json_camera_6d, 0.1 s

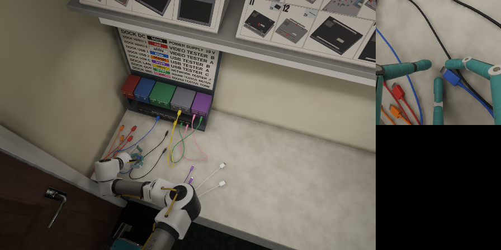R -258 157 1136, 25 -7 97, -36 92 16, 25, tips 0 -19 200, 16 9 199, -16 9 200. Base. Camera 1097, 1 -47 -88
{"arm": {"position": [-0.258, 0.157, 1.136], "rotation": [0.899, 0.389, -0.200, -0.362, 0.918, 0.160], "gripper": 0.025, "thumb": [0.000, -0.019, 0.200], "index": [0.016, 0.009, 0.199], "middle": [-0.016, 0.009, 0.200]}, "base": [0.000, 0.000, 0.000]}

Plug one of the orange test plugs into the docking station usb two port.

{"arm": {"position": [-0.265, 0.166, 1.133], "rotation": [0.900, 0.388, -0.196, -0.361, 0.919, 0.161], "gripper": 0.025, "thumb": [0.000, -0.019, 0.200], "index": [0.016, 0.010, 0.199], "middle": [-0.016, 0.010, 0.199]}, "base": [0.000, 0.000, 0.000]}
